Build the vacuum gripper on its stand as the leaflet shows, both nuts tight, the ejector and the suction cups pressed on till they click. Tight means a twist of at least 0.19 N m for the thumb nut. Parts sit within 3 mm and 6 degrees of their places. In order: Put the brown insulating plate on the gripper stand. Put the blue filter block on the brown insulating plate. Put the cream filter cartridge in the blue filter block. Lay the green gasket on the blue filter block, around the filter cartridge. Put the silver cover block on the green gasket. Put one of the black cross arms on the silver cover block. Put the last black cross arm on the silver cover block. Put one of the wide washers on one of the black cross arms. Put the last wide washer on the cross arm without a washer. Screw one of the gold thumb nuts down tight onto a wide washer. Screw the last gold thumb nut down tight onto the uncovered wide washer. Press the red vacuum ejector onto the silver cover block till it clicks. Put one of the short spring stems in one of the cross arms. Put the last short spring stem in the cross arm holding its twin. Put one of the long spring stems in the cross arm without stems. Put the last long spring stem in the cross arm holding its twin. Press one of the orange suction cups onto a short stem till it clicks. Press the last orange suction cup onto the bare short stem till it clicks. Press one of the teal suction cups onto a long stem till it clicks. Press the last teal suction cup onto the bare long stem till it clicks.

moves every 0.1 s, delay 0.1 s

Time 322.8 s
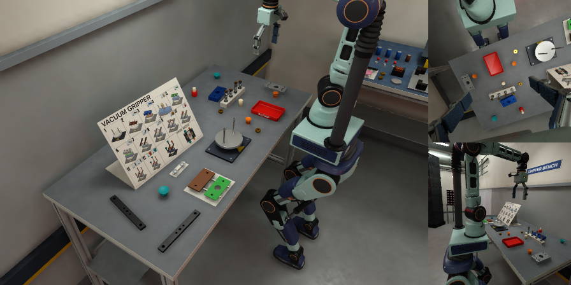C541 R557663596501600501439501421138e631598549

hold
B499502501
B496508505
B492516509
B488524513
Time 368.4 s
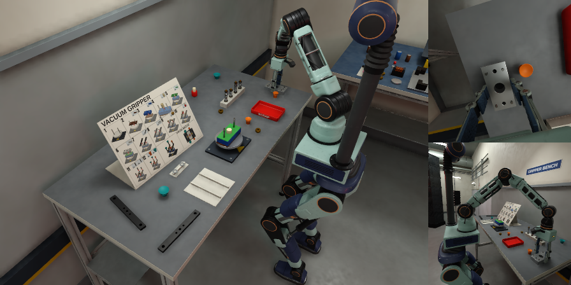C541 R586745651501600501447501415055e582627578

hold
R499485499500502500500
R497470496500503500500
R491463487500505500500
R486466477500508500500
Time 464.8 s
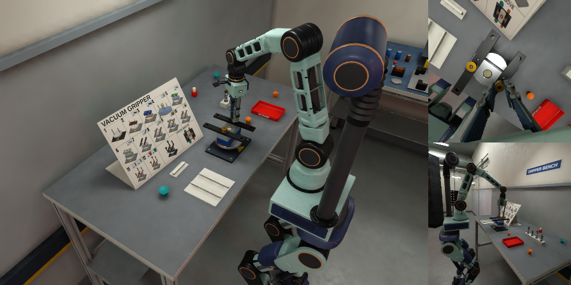C541 R522715542500600499488501599023e561602476

R500500500500558500500
R500500500500553500500
R500500501500534500500e494501496
R500500501500512500500
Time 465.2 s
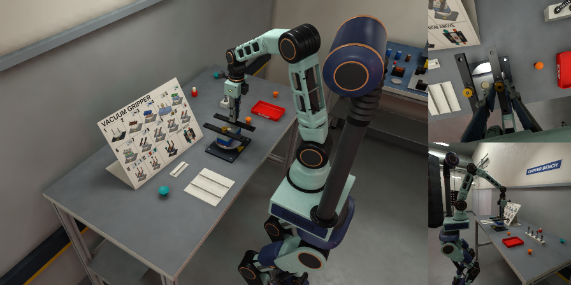C541 R522715542499600499557501582023e559602474

hold
hold
R500500500500475500514
R500500500500451500512
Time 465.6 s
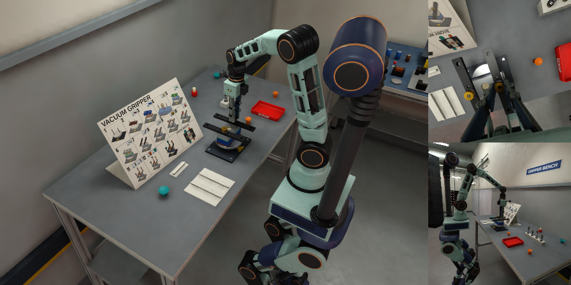C541 R522715542499600499545501589024e559602474

R500501500500442500500
R500500500500441500500
R500500500500441500500
R500500500500441500500
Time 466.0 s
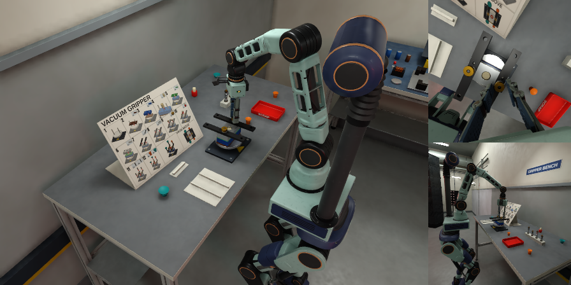C541 R521715542500600499459501591035e561602476

R500500500500442500500
R500500500500441500500
R500500500499441500500
R500500500499442500500
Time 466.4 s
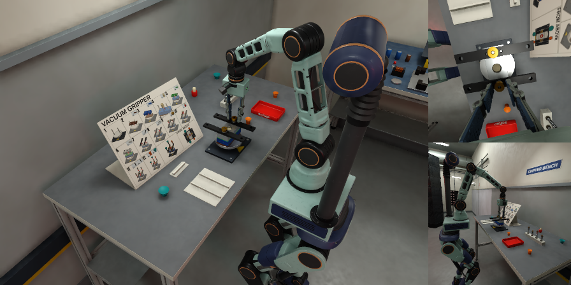C541 R521715542501600499403501526035e563602477

R501500500500440500500
R501500500500441500500
R500500500500441500500
R500500500500441500500
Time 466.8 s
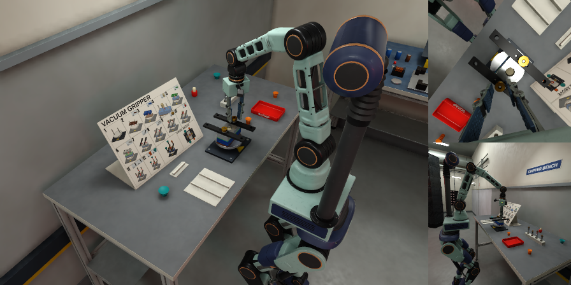C541 R521715541501600500420501440035e565602478

R500500500500441500500
R500500500500441500500
R500500500500440500500
R500500500500442500500
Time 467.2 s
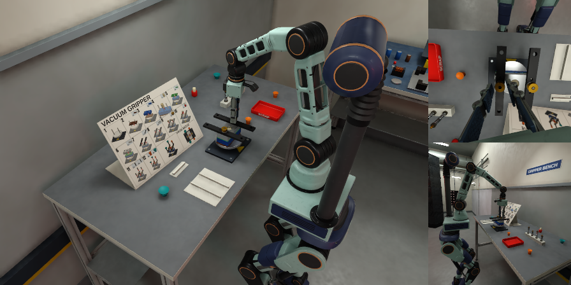C541 R522715541500600501497501400035e567602479

R500500500500442500500
R499500500500440500500
R500500500500441500500
R500500500500441500500
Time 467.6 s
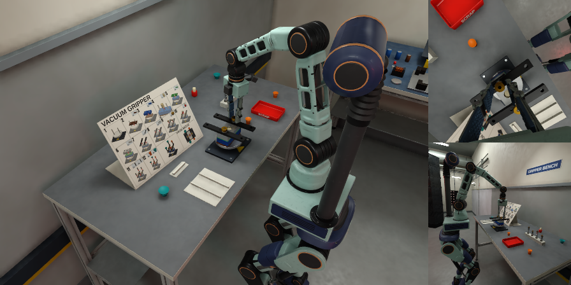C541 R522715541500600501575501434035e568602481

R500500500500440500500
R500500500500450500465
R500500500500492500500
R500500500500535500500
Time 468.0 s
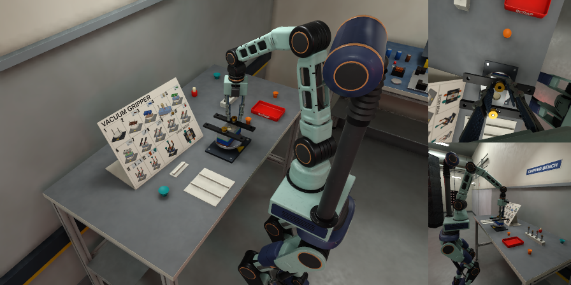C541 R522715542499600500599501487027e569602481

R500500500500555500500
R500500500500559500500
R500500500500560500500
R500500500500560500500
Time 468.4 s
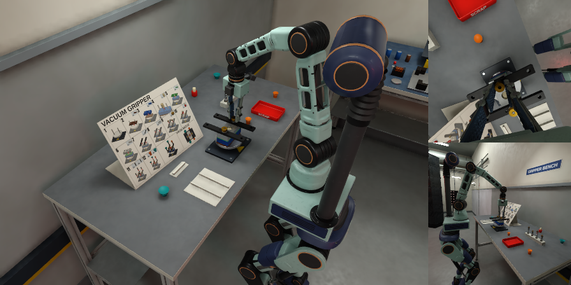C541 R522715541500600501555501417025e567602480

R500500500500560500500
R500500500500559500500
R500500500500559500500
R500500500500559500500
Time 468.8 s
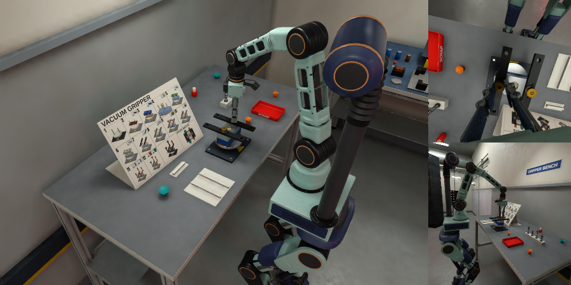C541 R521715541501600501468501405025e566602479

R500500500500559500500
R500500501500558500500
R500500501500559500500
R500500501500560500500
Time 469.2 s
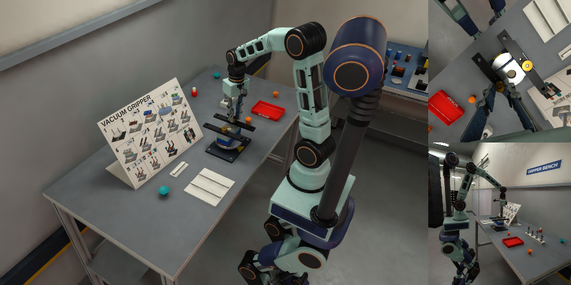C541 R521715541501600500406501465025e565602478

R500500501500560500500
R500500501500559500500
R500500501500558500500
R500500501500558500500
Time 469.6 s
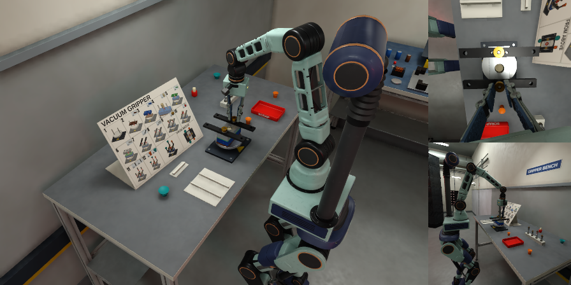C541 R521715542500600499414501551025e563602477

R500500501500559500500
R500500501500559500500
R500499501500559500500
R500499501500559500500
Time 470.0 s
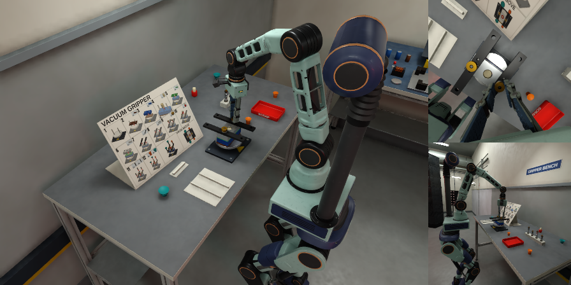C541 R521715542499600499487501599025e561602476

R500500501500559500500
R500500501500555500500
R500500500500534500500
R500500500500513500500
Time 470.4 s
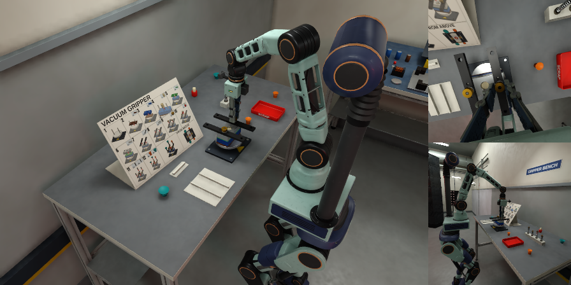C541 R522715542499600500557501582025e559602474

hold
hold
R500500500500475500514
R500500500500450500510
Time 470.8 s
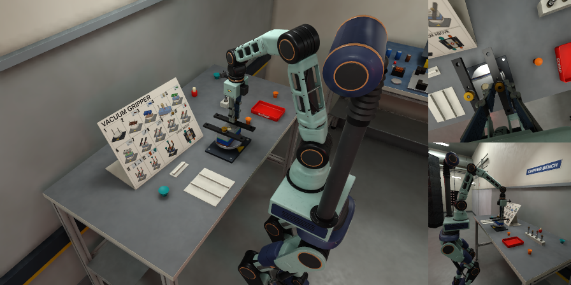C541 R522715542499600500546501589026e560602475

R500500500500441500500
R500500500500441500500
R500500500500442500500
R500500500500442500500
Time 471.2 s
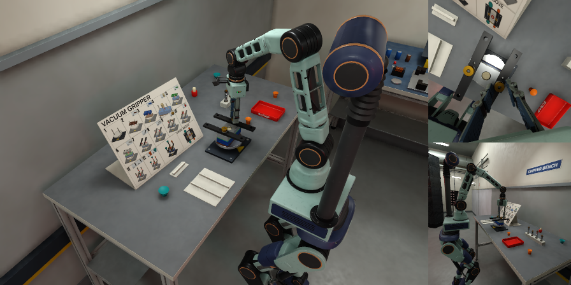C541 R521715542500600499459501591035e562602476

R500500500500441500500
R500500500500442500500
R500500500500441500500
R500500500500441500500
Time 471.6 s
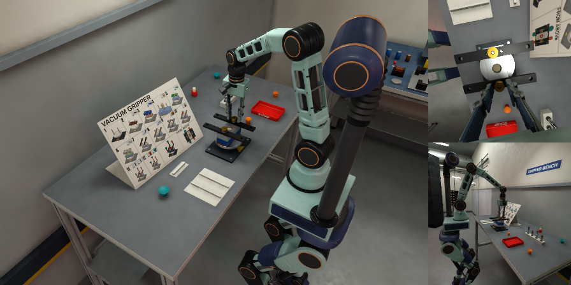C541 R521715542500600499403501526035e564602477

R500500500500440500500
R500500500500442500500
R500500500500441500500
R500499500500440500500
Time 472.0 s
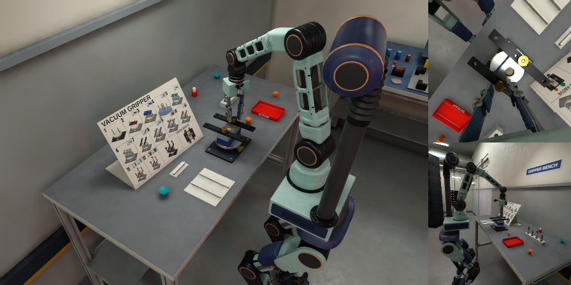C541 R521715541501600500420501441035e565602479

R500499500500441500500
R500500500500442500500
R500500500500442500500
R500500500500442500500
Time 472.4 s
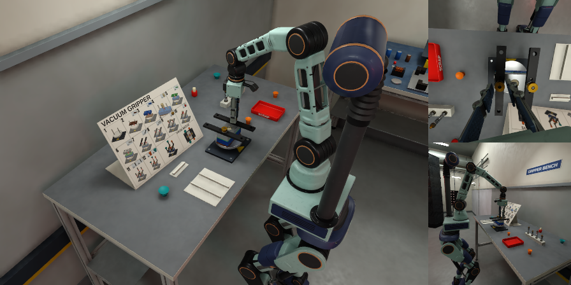C541 R521715541500600501497501400035e567602480

R500500500500441500500
R500500500501441500500
R500500500500441500500
R500500499500442500500
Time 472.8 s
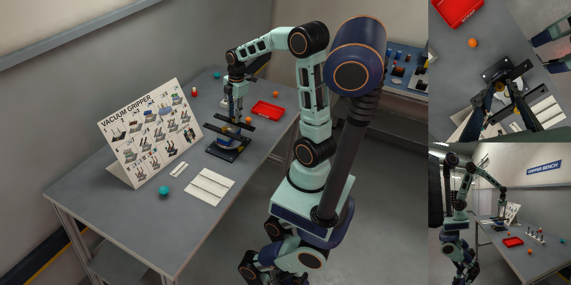C541 R522715541500600501576501435035e568602481

R500501500500442500500
R500500500500450500465
R500500501500490500500
R500500500500535500500
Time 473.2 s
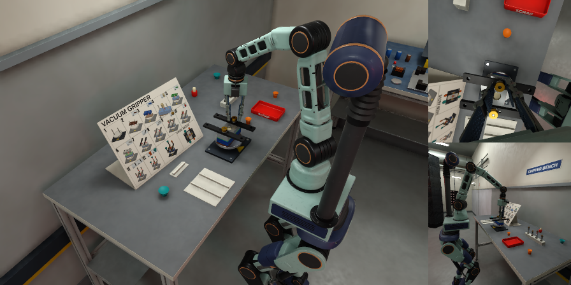C541 R522715542499600500599501487024e569602482

R500500500500555500500
R500500500500560500500
R499500500500559500500
R499500500500559500500
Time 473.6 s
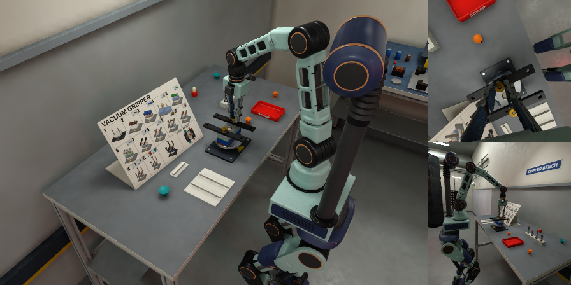C541 R522715541500600501555501416023e568602481

R499500500500560500500
R499500500500558500500
R499500500500558500500
R499500500500559500500
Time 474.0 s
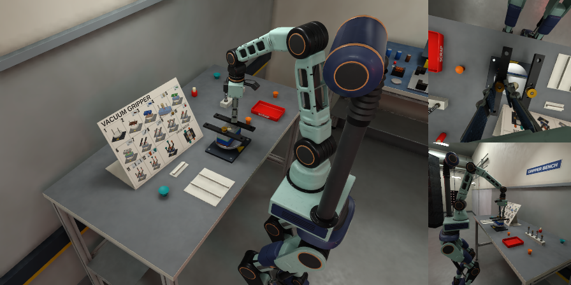C541 R522715541500600501469501405023e566602479

R500500501500559500500
R500500501500559500500
R500500501500559500500
R500500501500559500500
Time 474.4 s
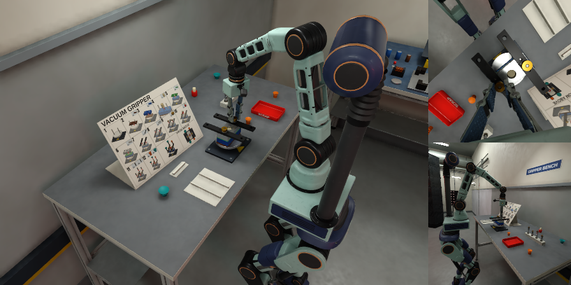C541 R521715541501600500406501465023e565602478

R500500501500559500500
R500500501500559500500
R500500501500559500500
R500500501500560500500
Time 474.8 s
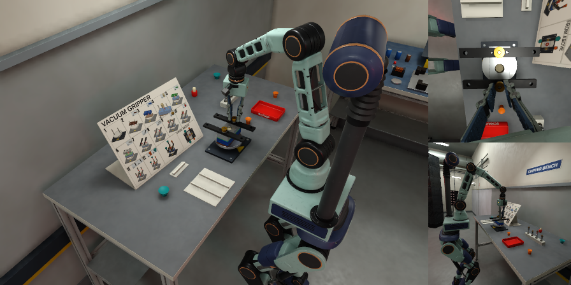C541 R521715542500600499414501552023e563602477

R500500501500559500500
R500501501500558500500
R500501501500559500500
R500500501500560500500
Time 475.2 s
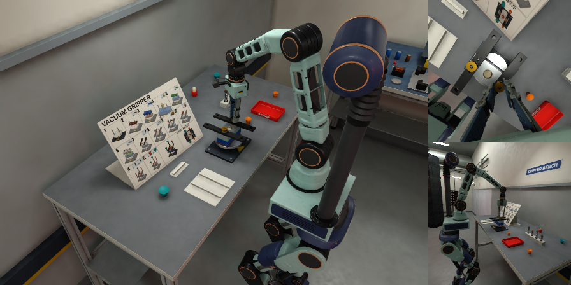C541 R521715542500600499486501599023e561602476

R500501501500560500500
R500501500500555500500
R500501500500534500500
R500500500500512500500
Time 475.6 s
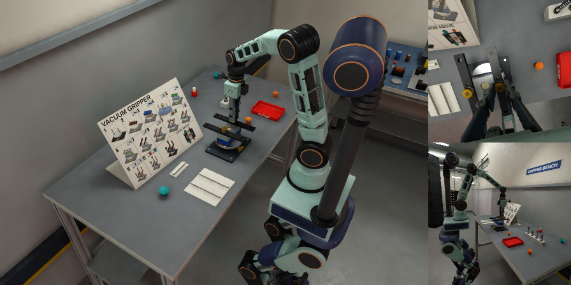C541 R522715542499600500557501582023e559603475

hold
hold
R500500500500475500515
R500500500500450500512
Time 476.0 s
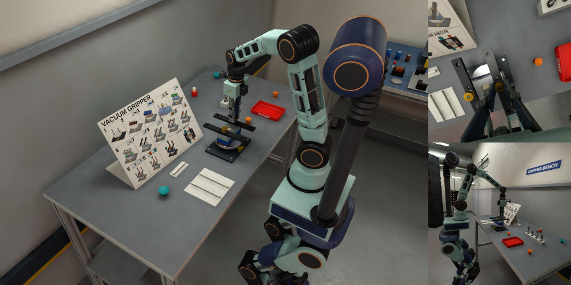C541 R522715542499600500545501589023e559602475

R500500500500442500500
R500500500500441500500
R500500500500440500500
R501501500500440500500
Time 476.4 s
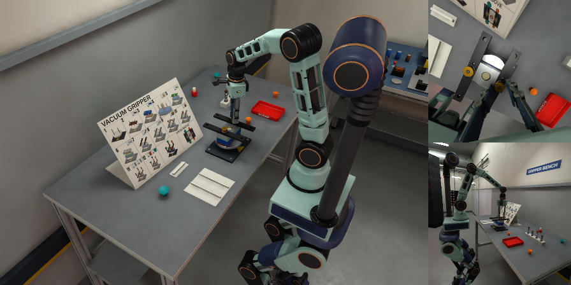C541 R521715542500600499459501591035e562602476

R501501500500442500500
R500500500500442500500
R500499500500442500500
R500500500500441500500
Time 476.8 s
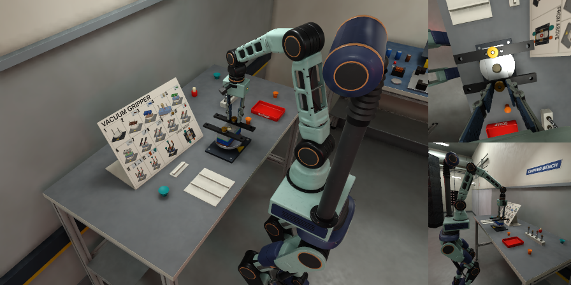C541 R521715542500600500403500526035e564602477

R500500500500441500500
R500500500500440500500
R500500500500440500500
R500500500500441500500
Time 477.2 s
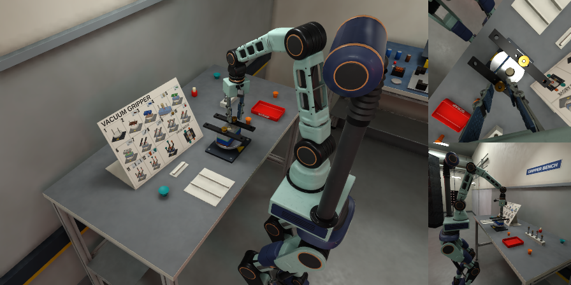C541 R521715541500600500420501440035e565602479

R499500500500441500500
R500500501500442500500
R500500501500440500500
R500500500500441500500
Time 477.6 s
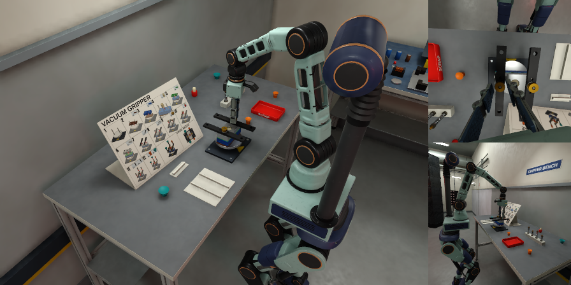C541 R521715541500600500497500400035e567602480

R500500499501442500500
R500500500501442500500
R500500500500441500500
R500500500500441500500
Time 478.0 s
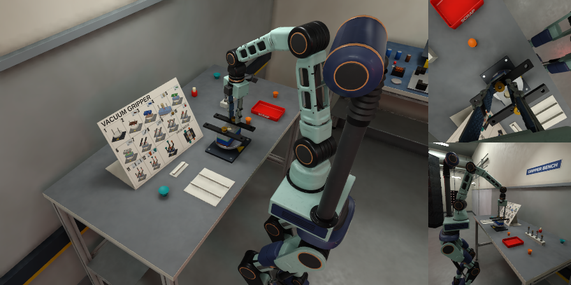C541 R522715541499600501576501434035e568602481

R500500500500441500500
R500500500500449500465
R500500500500491500500
R500500500500534500500
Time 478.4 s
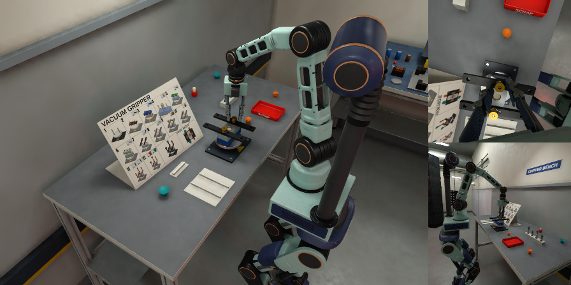C541 R522715542499600500599501487027e569602482

R500500499500555500500
R500499499500559500500
R500499500500559500500
R499499500500560500500
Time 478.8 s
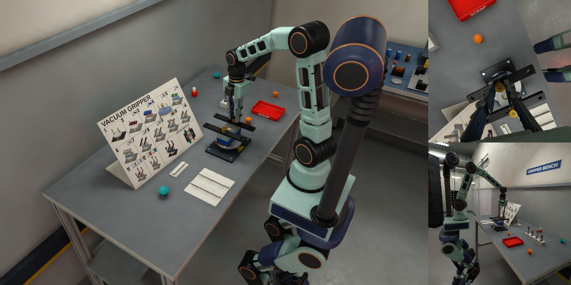C541 R522715541500600501555501416025e568602481

R499499500500559500500
R499499500500559500500
R499499500500559500500
R499499500500558500500
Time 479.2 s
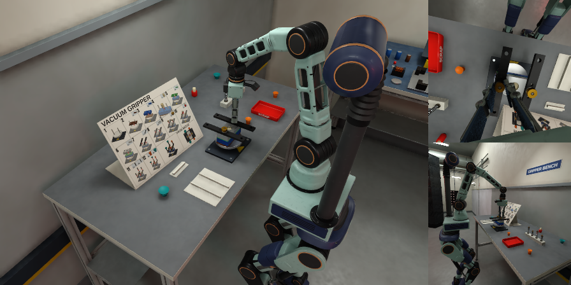C541 R522716541501600501469501405025e566602479

R499499501500559500500
R499499501500559500500
R499499501500559500500
R499499501501559500500
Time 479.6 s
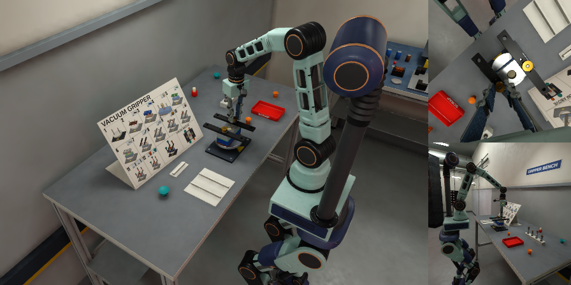C541 R521716541501600499406501465025e564602479

R499499502501559500500
R500499502501560500500
R500499502501559500500
R500499502500559500500
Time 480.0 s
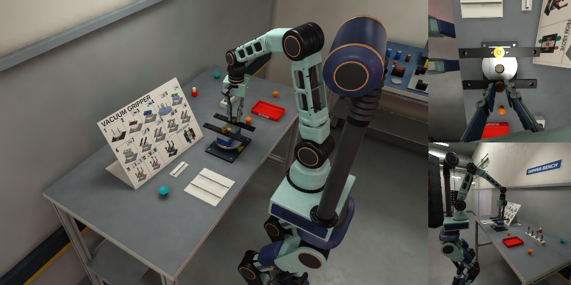C541 R521716542501600499414501552025e563602477

R500499502500559500500
R500499501501558500500
R500499501501560499500
R500499501500560500500
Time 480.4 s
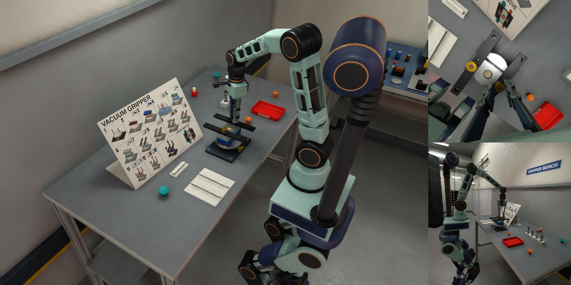C541 R521716542500600499486501599025e561602476

R501499501500559500500
R501499501500555500500
R501499500500534500500
R500499500500512500500
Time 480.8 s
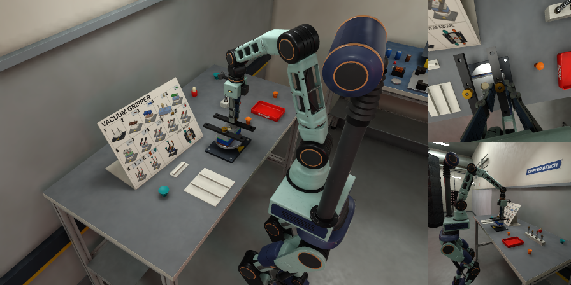C541 R522716542499600499557501582025e559603475

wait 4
R501498500
hold
hold
R501498500500477500515
R501498500500454500510
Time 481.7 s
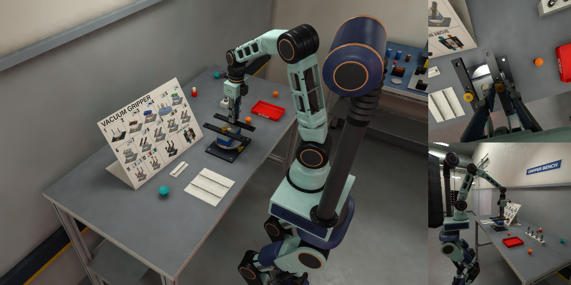C541 R522716542499600499554501584025e559603475

R501498500500445500500
R499500500500445500500
R499501500500445500500
R500500499500445500500
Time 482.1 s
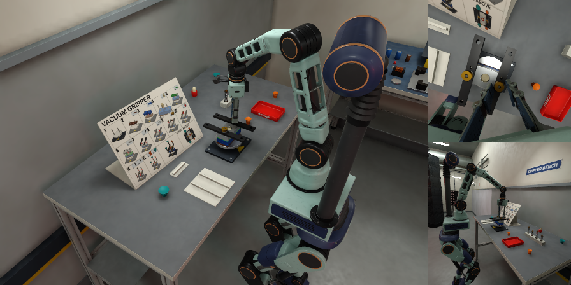C541 R521715542500600499475501597035e561602476

R501500499500445500500
R500500500500444500500
R500500500500445500500
R500500500500444500500
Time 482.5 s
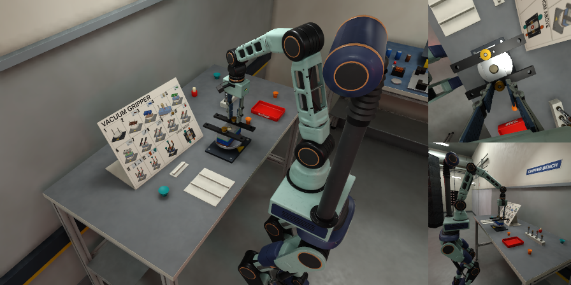C541 R521715542500600499411501546035e563602477

R500500500500444500500
R500500500500444500500
R500500500500445500500
R500501500500446500500
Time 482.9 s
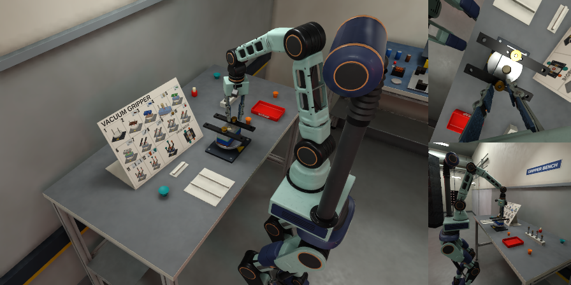C541 R521715542501600500407501464035e565602479

R500501500500445500500
R500500500500444500500
R500499500500444500500
R500499501500445500500
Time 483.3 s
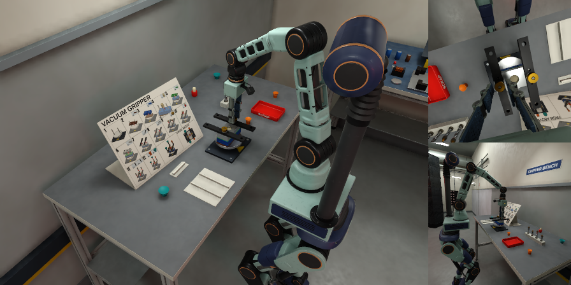C541 R521715541501600501464501407035e566602480

R500500500500445500500
R500501500500445500500
R500500500500445500500
R500500500500444500500
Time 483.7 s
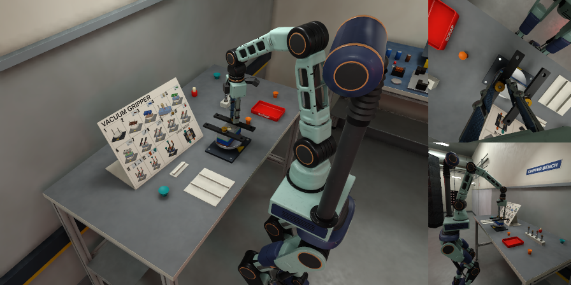C541 R522715541500600501546501411035e568602481

R500500500500445500500
R500500500500445500500
R499500500500444500500
R499500500500445500500
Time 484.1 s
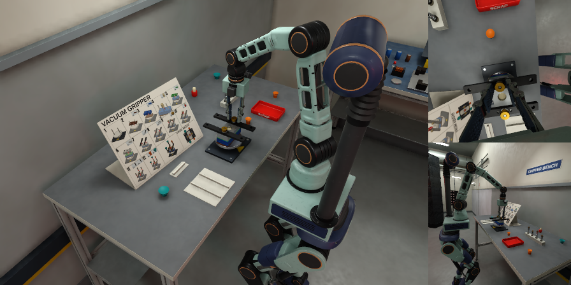C541 R522715542500600500597501474035e569602482

R500500500500444500500
R501500500500449501500
R501500500500468501500
R500500500500488500465
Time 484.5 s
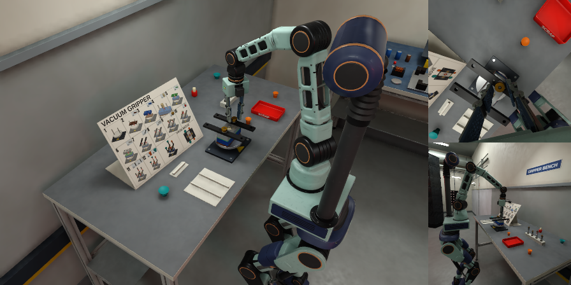C541 R522715542499600500587501550035e570602483

hold
hold
hold
hold
